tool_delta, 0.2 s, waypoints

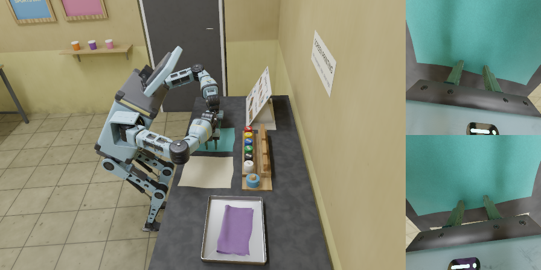R -42 1095 1405, 0 100 0, 99 0 -12, 44. L -10 1095 1614, 0 100 0, -99 0 12, 44. Base. Camera 1112, -5 58 81, 100 9 0

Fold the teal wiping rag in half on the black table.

R500500504 L500500504 B500500500
